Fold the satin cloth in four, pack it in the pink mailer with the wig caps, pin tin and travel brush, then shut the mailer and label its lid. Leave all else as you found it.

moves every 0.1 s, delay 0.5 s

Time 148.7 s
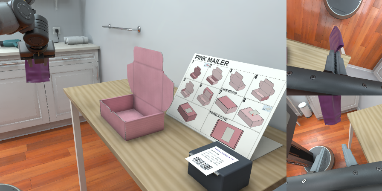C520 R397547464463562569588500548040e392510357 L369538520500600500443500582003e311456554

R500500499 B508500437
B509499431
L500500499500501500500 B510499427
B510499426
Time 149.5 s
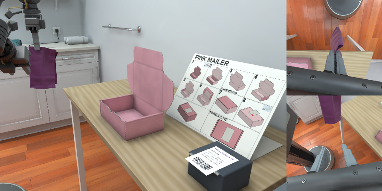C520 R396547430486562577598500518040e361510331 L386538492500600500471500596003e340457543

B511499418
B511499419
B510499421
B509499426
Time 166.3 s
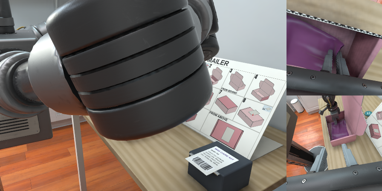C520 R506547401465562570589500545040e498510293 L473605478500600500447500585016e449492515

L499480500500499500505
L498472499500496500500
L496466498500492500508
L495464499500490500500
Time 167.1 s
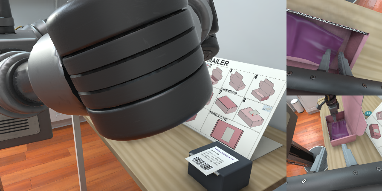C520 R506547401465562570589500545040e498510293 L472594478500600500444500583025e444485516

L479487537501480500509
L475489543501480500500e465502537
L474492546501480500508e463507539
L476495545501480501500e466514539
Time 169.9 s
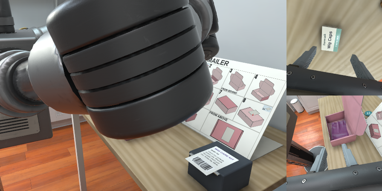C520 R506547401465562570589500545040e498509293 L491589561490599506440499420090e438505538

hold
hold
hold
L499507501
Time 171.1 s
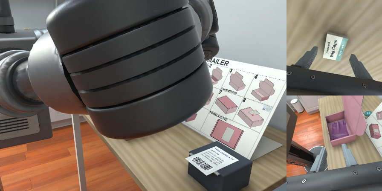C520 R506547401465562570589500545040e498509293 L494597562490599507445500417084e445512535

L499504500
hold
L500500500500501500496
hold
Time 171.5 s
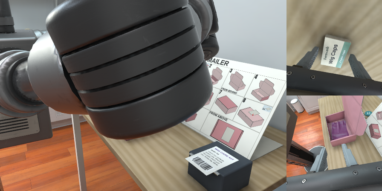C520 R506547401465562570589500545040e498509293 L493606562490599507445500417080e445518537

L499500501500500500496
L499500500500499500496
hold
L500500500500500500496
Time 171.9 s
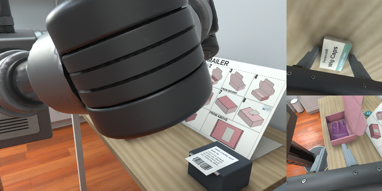C520 R506547401465562570589500545040e498509293 L493607562490599507444500417079e445519537

hold
L500500500500500500496
hold
L500500500500500500496
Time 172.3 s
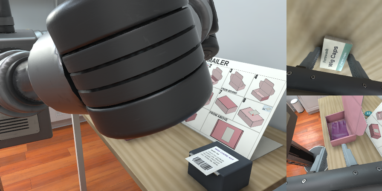C520 R506547401465562570589500545040e498509293 L493607562490599506445500417072e444519537

hold
L500500500500500500496
hold
L500500500500500500496
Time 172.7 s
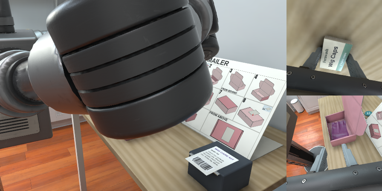C520 R506547401465562570589500545040e498509293 L493607562490599506445500417064e444519537

L500500500500500500505
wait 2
L499490500500502500500
L498481500500504500500
L496475499500505500500
L494476498500505500500
L494477498500505500500
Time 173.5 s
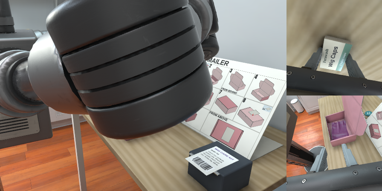C520 R506547401465562570589500545040e498509293 L493607562490599507445500417058e445519537

L493479498500506500500
L488480496500511500500
L482480493500515500500
L475479488500518500500e470472512
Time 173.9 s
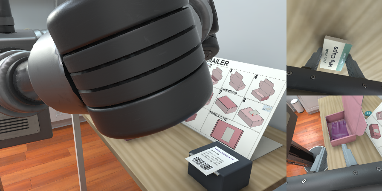C520 R506547401465562570589500545040e498509293 L492601562490599507441500419058e443514537

L469479484499519500500e465472513
L465481481499519501500
L462483478499518501500
L462487477500518501500
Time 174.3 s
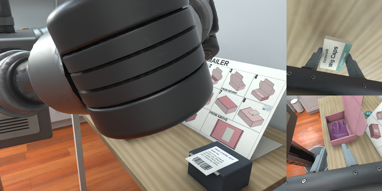C520 R507547401465562570589500545040e498509293 L489592561491599509433500426058e437506540

L464490476500519500500
L468494472499519500500
L471496466499520501500
L475498459500520501500e489489498
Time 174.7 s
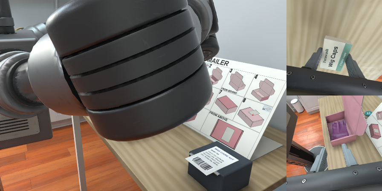C520 R506547401465562570589500545040e498510293 L475583554494599511414500449058e419493547

L479498453500520501500e497487494
L484498448499519501500e505488490
L490498448499519501500e513488486
L497500450499520501500e520489482
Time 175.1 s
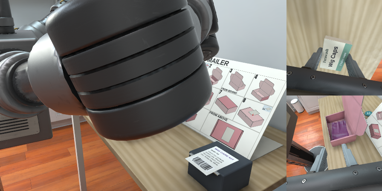C520 R506547401465562570589500545040e498510293 L463579545497599512404501471058e408490550

L504500454499520501500e525490480
L512500458499520500500e529492478
L520499461500519500500e531494476
L525500461500518500500e533496472
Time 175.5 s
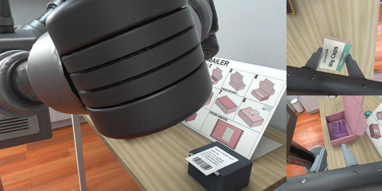C520 R506547401465562570589500545040e498510293 L453578524501599513400500503058e408484546

L527501459500518500500e533497469
L527502458500519499500e533498468
L526502458500519499500e531500468
L526503460500519499500e528502469
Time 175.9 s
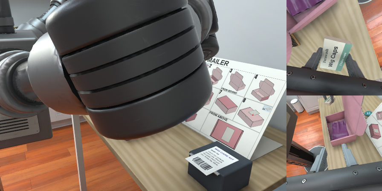C520 R506547401465562570589500545040e498509293 L455578508503599512404500528058e416480540

L527503462500518500500
L528503464500514500500
L530504464500511499500
L532506465500509499500
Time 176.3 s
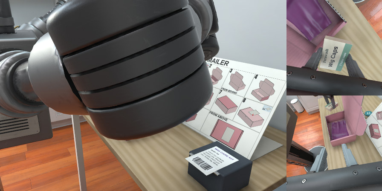C520 R506547401465562570589500545040e498510293 L466578491507599511415500552058e430479527

L533507466500509499500
L531508469499509500500
L528508473499508500500
L522508481500508499500
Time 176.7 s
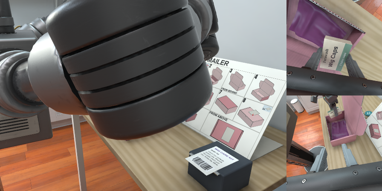C520 R506547401465562570589500545040e498510293 L479580473509599510431499573058e444481510

L515509488500508499500
L508513494500505499500
L504518497e507510494
L502524499
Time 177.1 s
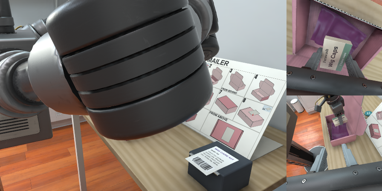C520 R506547401465562570589500545040e498510293 L490583461510599508440499580058e451485500

L502527500
L501527500
L500524501
L499518501
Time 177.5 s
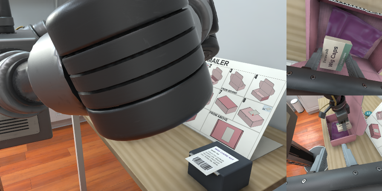C520 R506547401465562570589500545040e498510293 L497587455512599507449500586058e456489494

L500514500
L500510500
L500508500
L500504500
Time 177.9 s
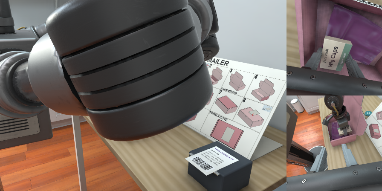C520 R506547401465562570589500545040e498510293 L498599454512599507449500586058e460497492

hold
hold
hold
hold
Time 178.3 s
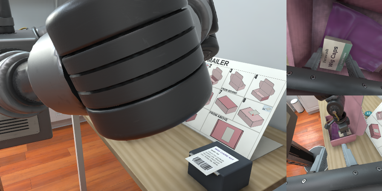C520 R506547401465562570589500545040e498510293 L498604455512599507449500586058e462501492

L499500500500500500514
L499499500
L500499500
hold
L500499500
L499494500
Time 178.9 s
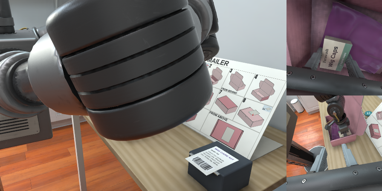C520 R506547401465562570589500545040e498510293 L498605454512599507449500586058e462501492

L497487500
L497480500
L497475500500501500505
L495471500
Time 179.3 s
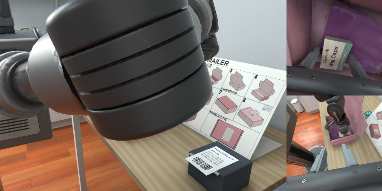C520 R506547401465562570589500545040e498510293 L498605454512599507449500586072e462501492

L492468501500500500504
L488469504
L486471507500499501500
L481478515499495501500
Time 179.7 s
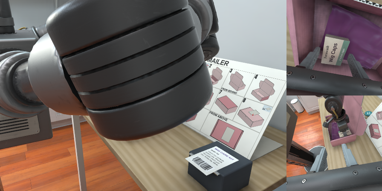C520 R506547401465562570589500545040e498510293 L497597454512599507449500586072e459495493

L476485523498491501504
L470491532498489501500
L466493539498489501506e474490541
L463494543498489501500e469491544
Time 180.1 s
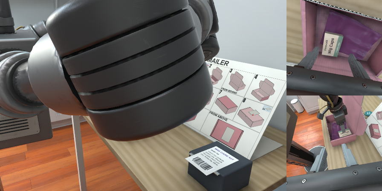C520 R506547401465561571589500545040e498510293 L494586455512599507449500586076e455488495

L464495543498488501500e467494544
L467494541497485501500e465497543
L471494539497483500503e464498540
L474495540497482500500e463501538
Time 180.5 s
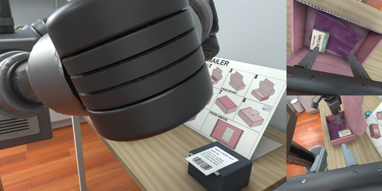C520 R507547401465561571589500545040e498510293 L483580466511599506439502579082e447483506

L477496540497482501500e462504536
L478497539497482501500e461506534
L480498538497483500503e462507530
L482499536497483500500e463508527
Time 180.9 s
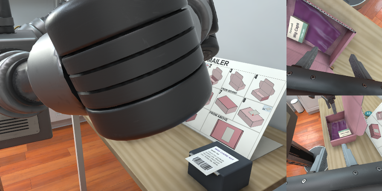C520 R506547401465561571589500545040e498510293 L467577485510599504423505563085e430480528

L484499535497482500500
L488499536497481500500
L494500539497481500500
L502501545497481500500
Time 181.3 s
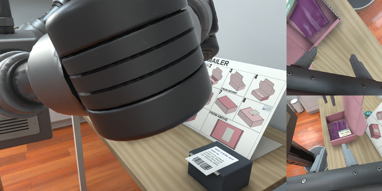C520 R506547401465562570589500545040e498510293 L459576499509600501410507544088e417481539

L509501548497481500500
L515502549497481500500e490511509
L520503548497481500500e499509505
L524504542497481499500e507507502
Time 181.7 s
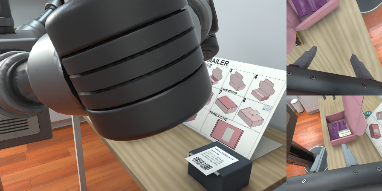C520 R506547401465562571589500545040e498510293 L453576514509600499402509519088e402486550

L528504534497481499500e514507500
L533503524498483500500
L538502516498486500500
L546502508497487500500
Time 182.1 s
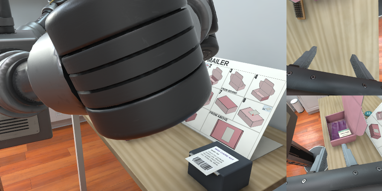C520 R506547401465562571589500545040e498510293 L458577537510599496401509487088e394493556

L551503502497486500500
L554504496497487500500
L555504491497487499500
L551504485497487499500
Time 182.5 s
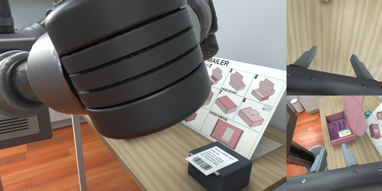C520 R506547401465562570589500545040e498510293 L471578548511599494407508463088e403495555

L544505481497487499500
L538506478498490500500
L532507478499493500500
L520506484
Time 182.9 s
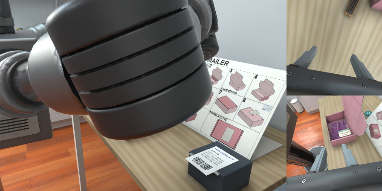C520 R506547401465562570589500545040e498510293 L490579548511599491415505448088e418498550

hold
L500500500
hold
hold
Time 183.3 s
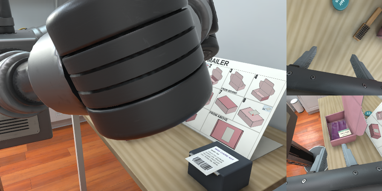C520 R506547401465562570589500545040e498510293 L507581540513599489425503434088e434502540

hold
L513504487499497500500
L525508475499495501500
L533513466499495501500
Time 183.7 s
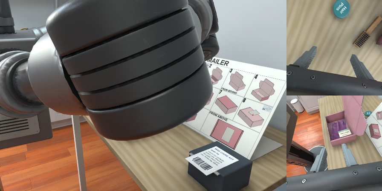C520 R506547401465562570589500545040e498510293 L511583538513599489426503433088e439504536

L534514464499495501500
L532516463499495501500
L528515465499495500500
L518511477
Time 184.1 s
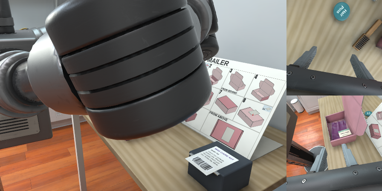C520 R506547401465562570589500545040e498510293 L515584533514598489428502430088e444506532

L507504491
hold
hold
L500499501
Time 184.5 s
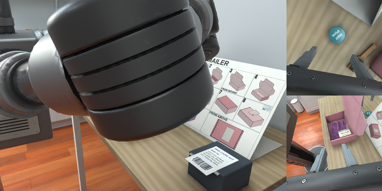C520 R506547401465562570589500545040e498510293 L529590518513598488433500425088e457513517

hold
hold
L502507499500500500497
L504515498
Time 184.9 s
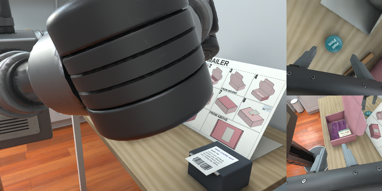C520 R506547401465562570589500545040e498510293 L530592516513598488434500425088e458514515

L504520497
L505519496500500500497
L505518496500500499500
L504518496499500499497
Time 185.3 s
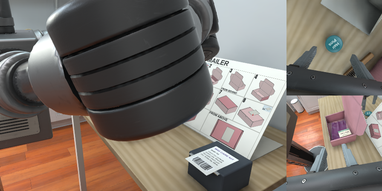C520 R506547401465562570589500545040e498510293 L531592516513598488434500425088e459515514

L504518498
L504517498
L503511498
hold
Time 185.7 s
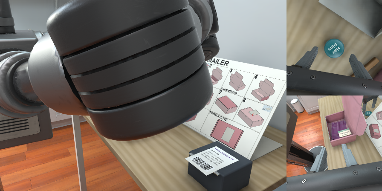C520 R506547401465562570589500545040e498510293 L533600514513598488434500425082e461521512

L500500500
L500500500500500499497
L500500500
hold
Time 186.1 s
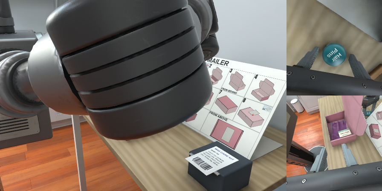C520 R507547401465562570589500545040e498510293 L534607513514598487434499425079e462526511

L500500500500500500497
L500500500
L500500500500500500497
hold
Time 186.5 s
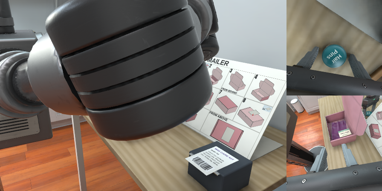C520 R506547401465562570589500545040e498510293 L535607513515598487434500425079e462526511

L500500500500500500497
hold
L500500500500500500497
hold
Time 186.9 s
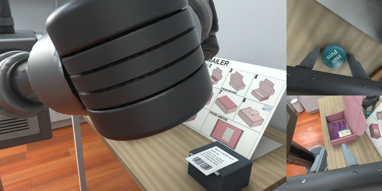C520 R506547401465562570589500545040e498510293 L535607513515598487434500425070e462526511

L499500500500500500497
hold
L500499501500500500497
hold
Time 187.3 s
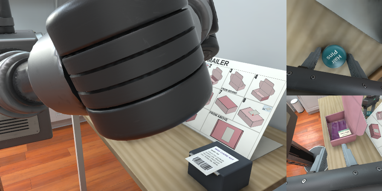C520 R506547401465562570589500545040e498510293 L535607513515598487434500425064e462526511

L500500500500500500497
hold
L500500500500500500497
L500500500
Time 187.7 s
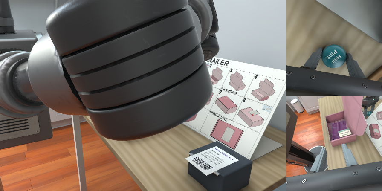C520 R506547401465562570589500545040e498510293 L535607513515598487434500425058e462526511

L500500500500500500497
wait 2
L498489500
L496479501
L495473504500501500500
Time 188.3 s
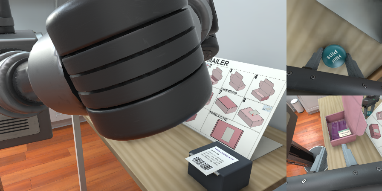C520 R506547401465562570589500545040e498510293 L535607513515598487434500425057e462526511

L493476506
L492479507
L490482509500501500500
L485484514500503500500
L481486520500504500500
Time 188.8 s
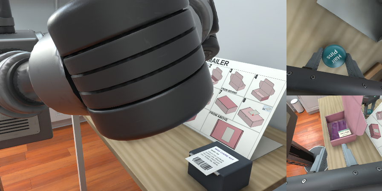C520 R507547401465562570589500545040e498510293 L534602513515598487434500425057e461523512

L475488527500504500500
L469489533500505500500
L464489537500505500500
L462489537500505501500
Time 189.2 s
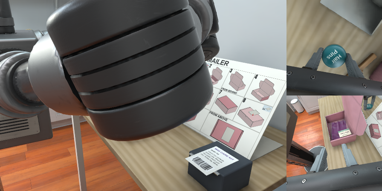C520 R507547401465562571589500545040e498510293 L530593517514598487433500426057e458516516

L462490535499505501500
L463491531500505501500
L462493526501508501500
L459493522501512501500
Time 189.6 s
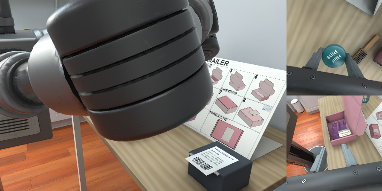C520 R506547401465562571589500545040e498510293 L517588530514598487427501431057e445508532

L452493518501514501500
L447492514501514501500
L445493508501514501500
L446494503502513501500
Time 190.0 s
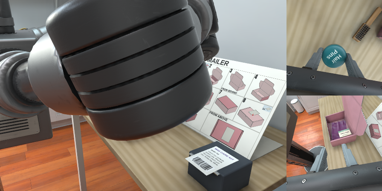C520 R506547401465562570589500545040e498510293 L502584543512598486422500438057e432503543

L451494496502514502500
L457494489502514502500
L463496478502516502500
L468497468502518501500
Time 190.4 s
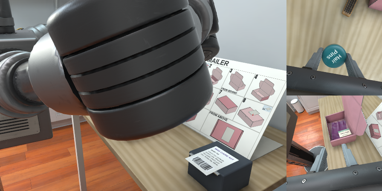C520 R506547401465562570589500545040e498510293 L483582549509599485412501453057e419500550

L472498457503519501500e488490499
L475499450503519500500e497488495
L480499446503519501500
L485498446502519501500
